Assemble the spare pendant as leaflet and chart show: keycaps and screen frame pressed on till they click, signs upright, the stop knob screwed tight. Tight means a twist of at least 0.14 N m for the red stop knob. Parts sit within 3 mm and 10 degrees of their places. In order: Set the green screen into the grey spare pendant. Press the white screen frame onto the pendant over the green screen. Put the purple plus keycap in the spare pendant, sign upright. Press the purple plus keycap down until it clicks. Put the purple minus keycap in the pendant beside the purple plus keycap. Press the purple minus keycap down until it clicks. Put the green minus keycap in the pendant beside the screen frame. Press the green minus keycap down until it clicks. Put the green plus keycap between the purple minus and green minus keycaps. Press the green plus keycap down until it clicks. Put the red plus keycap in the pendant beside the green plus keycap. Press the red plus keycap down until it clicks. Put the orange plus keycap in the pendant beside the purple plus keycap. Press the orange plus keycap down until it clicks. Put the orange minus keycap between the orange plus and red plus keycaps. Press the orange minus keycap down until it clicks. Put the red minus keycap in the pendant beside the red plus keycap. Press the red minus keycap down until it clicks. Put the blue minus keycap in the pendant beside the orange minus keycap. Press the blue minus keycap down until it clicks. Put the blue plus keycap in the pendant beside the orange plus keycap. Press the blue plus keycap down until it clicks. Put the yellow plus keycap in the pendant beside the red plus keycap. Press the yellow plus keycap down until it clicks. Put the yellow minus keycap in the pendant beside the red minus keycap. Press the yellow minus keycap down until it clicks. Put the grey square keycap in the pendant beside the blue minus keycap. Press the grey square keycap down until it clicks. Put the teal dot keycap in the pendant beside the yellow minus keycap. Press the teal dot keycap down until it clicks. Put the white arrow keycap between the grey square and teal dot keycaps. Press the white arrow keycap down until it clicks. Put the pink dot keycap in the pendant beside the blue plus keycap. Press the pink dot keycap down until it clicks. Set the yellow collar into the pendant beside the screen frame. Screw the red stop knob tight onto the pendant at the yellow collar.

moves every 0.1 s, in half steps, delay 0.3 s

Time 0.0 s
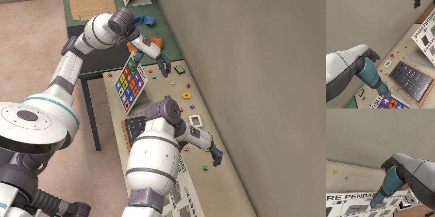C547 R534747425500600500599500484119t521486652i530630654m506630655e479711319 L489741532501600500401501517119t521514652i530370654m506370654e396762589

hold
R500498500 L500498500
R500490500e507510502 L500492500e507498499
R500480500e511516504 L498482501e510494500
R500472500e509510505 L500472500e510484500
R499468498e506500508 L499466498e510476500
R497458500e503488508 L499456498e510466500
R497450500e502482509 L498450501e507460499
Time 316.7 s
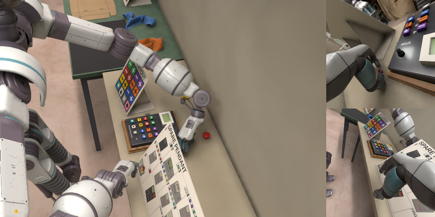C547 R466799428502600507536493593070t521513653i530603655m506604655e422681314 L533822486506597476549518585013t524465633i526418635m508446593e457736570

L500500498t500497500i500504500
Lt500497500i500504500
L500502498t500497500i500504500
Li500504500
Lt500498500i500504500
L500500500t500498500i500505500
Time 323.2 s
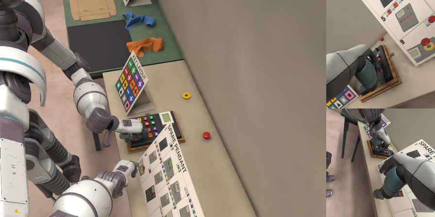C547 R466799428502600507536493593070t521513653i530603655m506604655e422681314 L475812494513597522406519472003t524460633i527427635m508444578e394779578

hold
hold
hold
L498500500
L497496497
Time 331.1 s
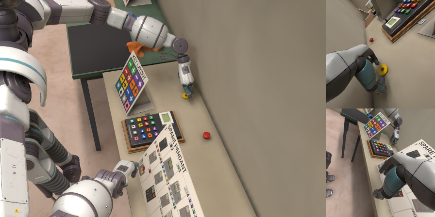C547 R466799428502600507536493593070t521513653i530603655m506604655e422681314 L537818577518598500475504597031t524478635i524406637m508446592e422725621

hold
hold
hold
hold
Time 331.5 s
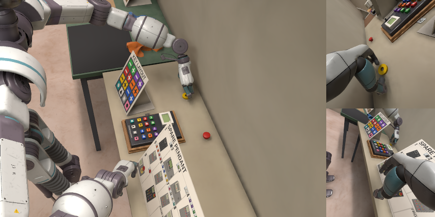C547 R466799428502600507536493593070t521513653i530603655m506604655e422681314 L537818577518598501475503597031t524478635i524406637m508446592e423725621

hold
hold
hold
L500502500
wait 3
L499504489
L497508479
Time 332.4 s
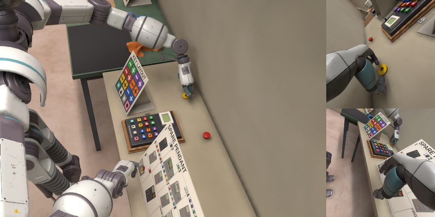C547 R466799428502600507536493593070t521513653i530603655m506604655e422681314 L537818577518598501475503597031t524478635i524406637m508446592e423725621

L497512481
L500510494
L500510500
L500512500
L500512500
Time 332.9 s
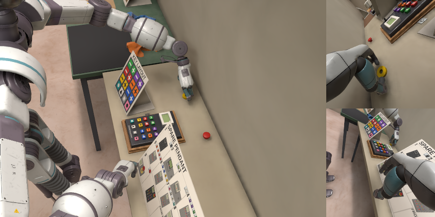C547 R466799428502600507536493593070t521513653i530603655m506604655e422681314 L537820574518598501475503597031t524478635i524406637m508446592e423726620

L500508500
L500504500
Lt500499500
hold
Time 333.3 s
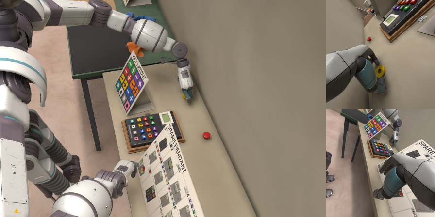C547 R466799428502600507536493593070t521513653i530603655m506604655e422681314 L537822574518598501475503597031t524478635i524406637m508446592e423728619

hold
Lt501496498i501503498
Lt500493498i501507498
Lt500491499i501510499
Lt500499499i500502499
Lt501496499i501504498m500500497
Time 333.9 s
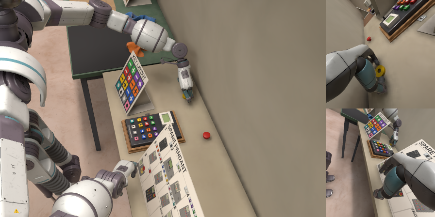C547 R466799428502600507536493593070t521513653i530603655m506604655e423681314 L537823574518598501475503597028t524475634i524408636m508446592e423728619

Lt501494498i501505497m500500496
hold
Lt500494498i501506498m500500496
Lm500500496
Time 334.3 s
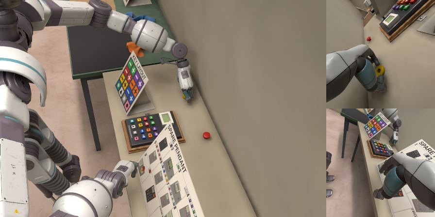C547 R466799428502600507536493593070t521513653i530603655m506604655e422681314 L537823574518598501475503597021t524471633i525413635m508446591e423728619

Li501507498m500500496
Lt500494499m500500496
L500498500
L500492500m500500496
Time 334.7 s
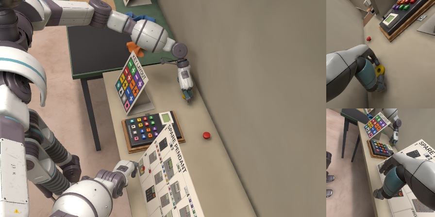C547 R466799428502600507536493593070t521513653i530603655m506604655e422681314 L537823574518598501475503597020t524470633i525413635m508446586e423728619

L500484500
L502478499500498502500e504482507
L508466484505490505500m500499498
L521446458512478511500
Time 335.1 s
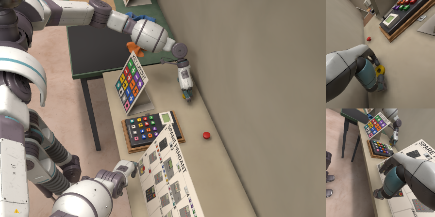C547 R466799428502600507536493593070t521513653i530603655m506604655e422681314 L537822574518598501475503597020t524470633i525413635m508446582e423728620

L525440432516468517500
L527446418518460519500
L516458413516456518500
L502462412512452517500e543470478
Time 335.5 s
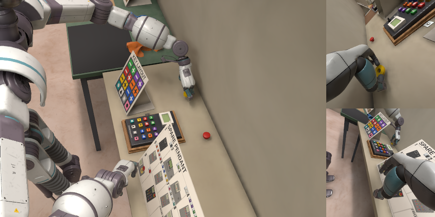C547 R466799429502600507536493593070t521513653i530603655m506604655e422681314 L539813569512599508465497594021t524470633i525413635m508445579e428718621

L489462413509450515500e530488481
L472464413505446512500
L460464412504444507500
L450466413501444502500
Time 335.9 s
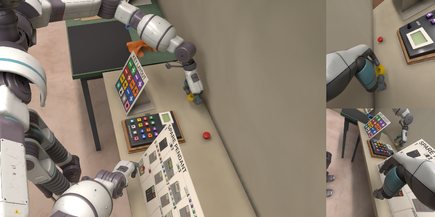C547 R466799428502600507536493593070t521513653i530603655m506604655e422681314 L541805551495598519439482577021t524470633i525413635m508445579e438712616

L441474415500444498500
L434486419500444492500
L436494420502446484500
L439514425504450476500
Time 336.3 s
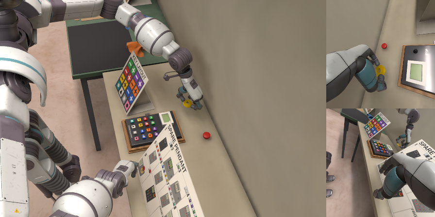C547 R466799428502600507536493593070t521513653i530603655m506604655e422681314 L533798536484597518417477551021t524470633i525413635m508445579e439711615

L445532431508458469500
L460546447510470469500e498566458
L476548465508482475500e499552465
L492538483505492487500e498530477
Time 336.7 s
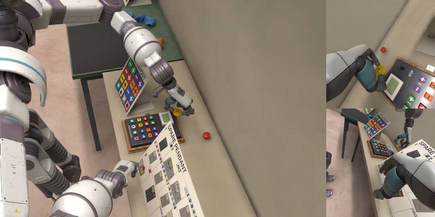C547 R466799428502600507536493593070t521513653i530603655m506604655e422681314 L521797519489599513402487516021t524470633i525413635m508445579e438720612

L495526495
hold
Lt501493498i501507499m500499500
hold
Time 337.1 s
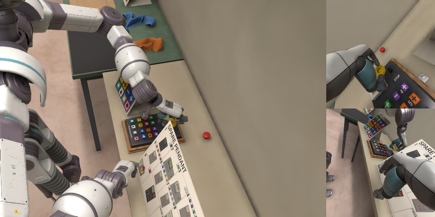C547 R466799428502600507536493593070t521513653i530603655m506604655e422681314 L516806511503599517400503500021t524470633i525413635m508445579e437731605

hold
hold
hold
hold
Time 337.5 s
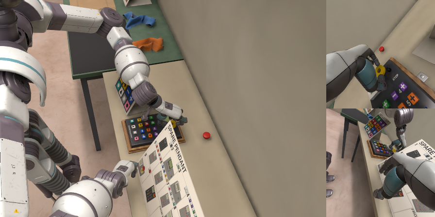C547 R466799428502600507536493593070t521513653i530603655m506604655e422681314 L515806511503598517400503501021t524470633i525413636m508444579e437731605

L500504485
L500506469
L499508465
L500504475
L499502487
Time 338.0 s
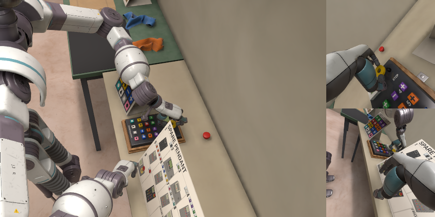C547 R466799428502600507536493593070t521513653i530603655m506604655e422681314 L515807510503599517400503501021t524470633i525413636m508444579e438733603

L499502498
L498510500
L496520499
L498518500e501506496
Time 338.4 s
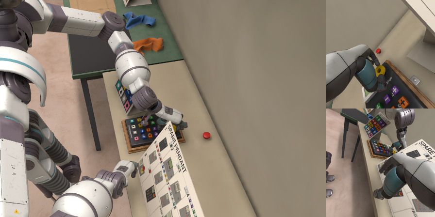C547 R466799428502600507536493593070t521513653i530603655m506604655e422681314 L516808505503598517400503501021t525470633i525413636m508444579e439734600

L504512501e502500499
L506506501e502500499
L500508500e500502498
hold
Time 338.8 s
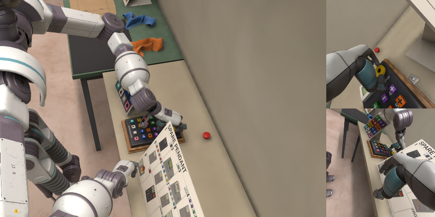C547 R466799428502600507536493593070t521513653i530603655m506604655e422681314 L515811505503598517400503501021t525470633i525413636m508444579e439735600

hold
hold
hold
hold
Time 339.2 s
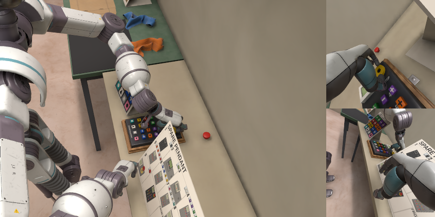C547 R466799428502600507536493593070t521513653i530603655m506604655e423681314 L515812505503598517400503501021t525470633i525413636m508444579e439735600

hold
hold
L502498500
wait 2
L500500500
hold
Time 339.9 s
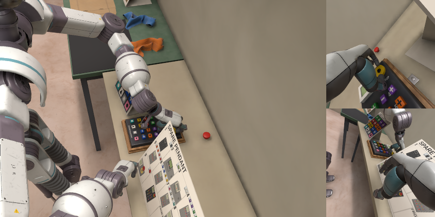C547 R466799428502600507536493593070t521513653i530603655m506604655e422681314 L515812505503598517400503501021t525470633i525413636m508444579e439735600

L500502500
L500506500
L500508500
hold
hold
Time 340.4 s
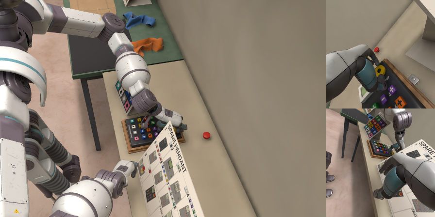C547 R466799428502600507536493593070t521513653i530603655m506604655e422681314 L515812505503598517400503501021t525470633i525413636m508444579e439735600

L500500500
hold
L500502500
L500504500
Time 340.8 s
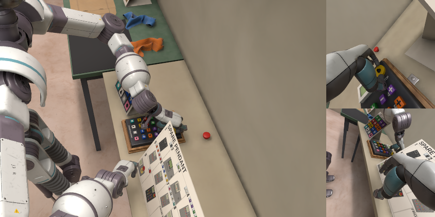C547 R466799428502600507536493593070t521513653i530603655m506604655e423681314 L515813505503598517400503501021t525470633i525413636m508444579e439736599

L500504500
hold
hold
Lt500497499i501504499
Lt500501500i500501500
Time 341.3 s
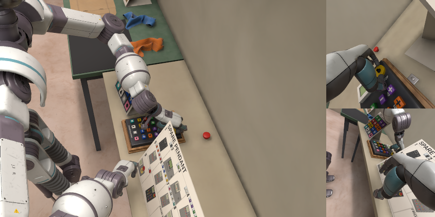C547 R466799428502600507536493593070t521513653i530603655m506604655e422681314 L515813505503598517400503501021t525470633i525413636m508444579e439736599

Li500499500
L500502500t500501500
Lt500501500i500499500
Lt500502500i500499500
Lt500506501i499494500m500500501
Lt499507503i499493502m500501506
Li498493502m500500507
Li499495502m500500507
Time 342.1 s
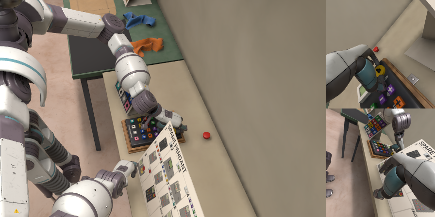C547 R466799428502600507536493593070t521513653i530603655m506604655e422681314 L515813505503598517400503501025t524473633i525411635m508444579e439736599

L500500500t499503502m500500507
L500494502m500501506
L500478502i500500501m500501505
L500456500t500501500i500503500
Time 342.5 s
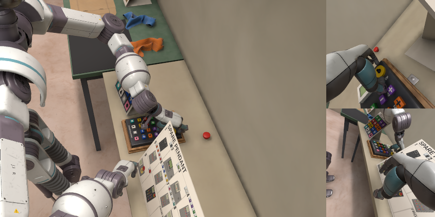C547 R466799428502600507536493593070t521513653i530603655m506604655e422681314 L516813505503599517400503501032t524477635i524404637m508444586e439736599

L500442498t501499499e510474509
L500440500t501498499m500500501e512470509
L500454500i500501499e511476507
L500476502
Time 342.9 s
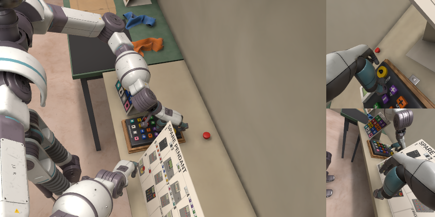C547 R466799428502600507536493593070t521513653i530603655m506604655e422681314 L515807505504599517400504501034t523479637i524405638m508446592e440733601

hold
hold
hold
Lt500501501i500499502m500500501
